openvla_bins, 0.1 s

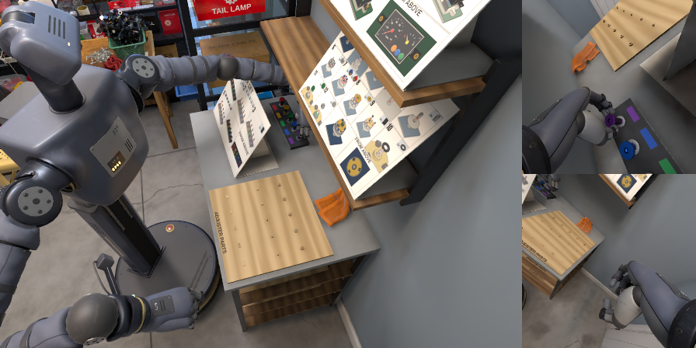R -171 295 689, 0 58 81, 93 -31 22, 11, tips 17 28 107, 17 66 108, 6 43 74, -10 40 66, -21 39 60. L 170 -185 1381, -3 47 88, -26 -86 44, 22, tips 15 -29 124, 23 -65 125, 6 -67 126, -10 -43 56, -22 -42 51. Base. Camera 1082, -1 -58 -81

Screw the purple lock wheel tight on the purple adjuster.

128 128 128 128 128 128 31 128 128 128 128 128 128 128 128 128 128 128 128 128 128 128 128 127 127 128 107 101 68 128 128 128 128 128 128 128 128 128 128 128 128 128 128 128 128 128 128
